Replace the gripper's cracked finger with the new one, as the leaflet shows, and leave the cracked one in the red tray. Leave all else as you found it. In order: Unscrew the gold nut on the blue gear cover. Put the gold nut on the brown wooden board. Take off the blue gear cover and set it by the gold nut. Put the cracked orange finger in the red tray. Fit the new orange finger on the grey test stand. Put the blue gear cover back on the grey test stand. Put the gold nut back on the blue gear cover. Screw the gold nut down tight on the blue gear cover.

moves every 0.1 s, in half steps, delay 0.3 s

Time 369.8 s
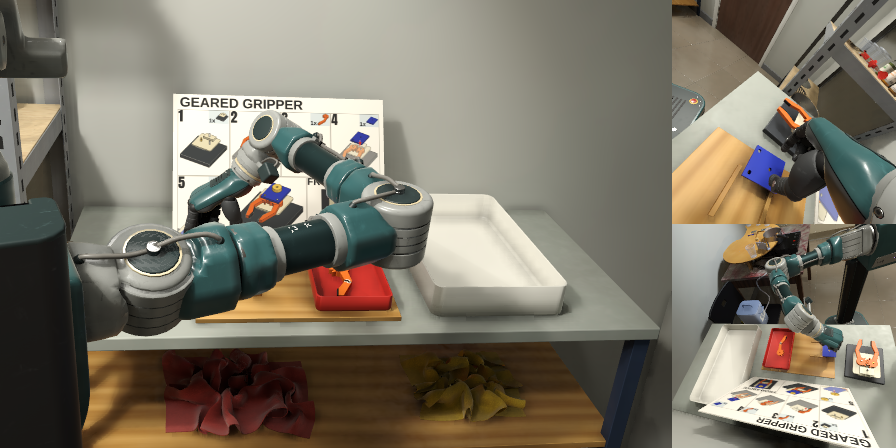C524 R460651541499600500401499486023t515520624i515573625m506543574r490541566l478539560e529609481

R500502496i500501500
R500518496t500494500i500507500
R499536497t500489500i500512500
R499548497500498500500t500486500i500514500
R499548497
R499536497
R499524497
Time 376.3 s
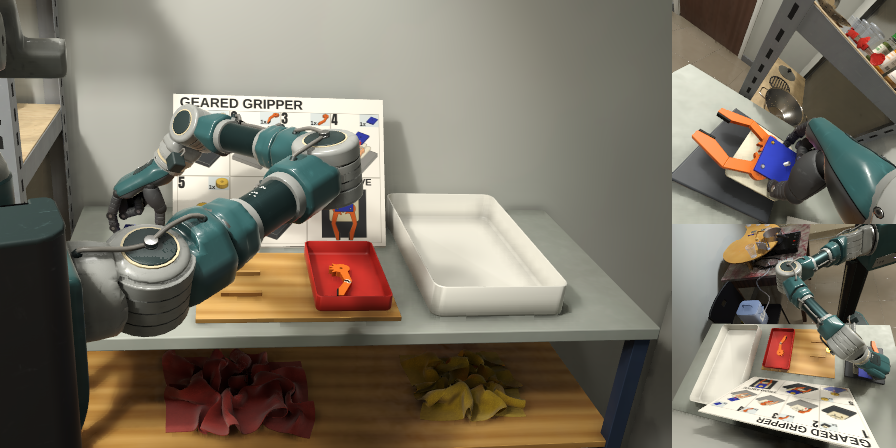C524 R424655557499600500400499498035t515513624i515581625m506545562r490544556l478541551e506599504

Rt500499500i500499500
Ri500501500
Rt500499500i500501500
Rt500499500i500502500
Rt500498500i500503500
Rt500492500i500507500m500499504r500498504l500500502
Rt500494500m500498507l500499503
Ri500503500m500498507r500498507l501498506
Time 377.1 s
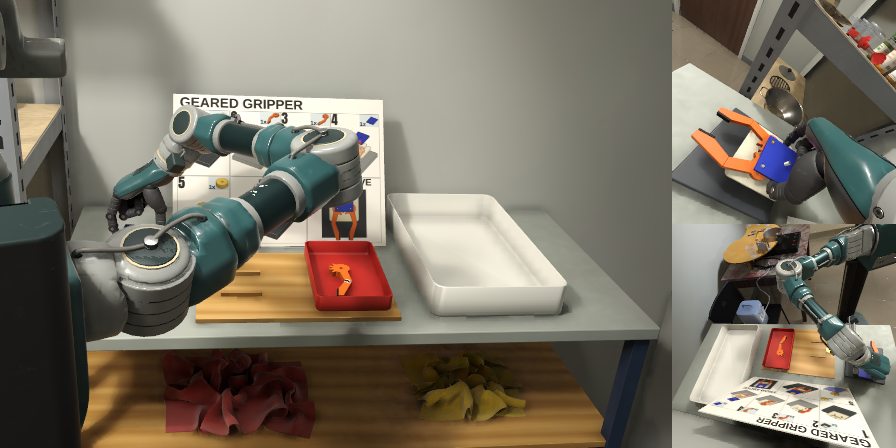C524 R424655557499600499400499498038t515511624i515583625m506545562r490544556l478541551e506598504

Rm500500506r500500504l500499504
Rm500500505r500500504l500500503
R499496497l500500502
R503486495501498498500
R509466491501496498500r500499502l501500501
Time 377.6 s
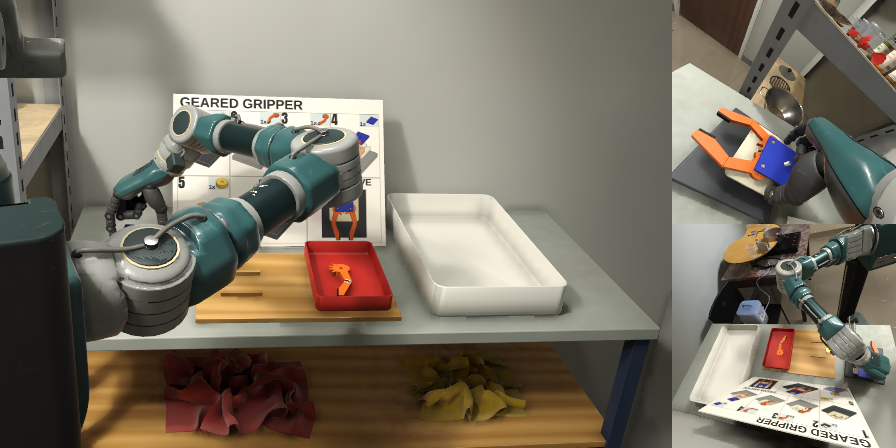C524 R424655557499600499400499498047t515504624i515589625m506543571r490541563l478540557e506598504

R530462482500490500500l501500501
R561476469500480500500
R587496459500472500500
R593508456500466500500l500500501
R591512455498464499500
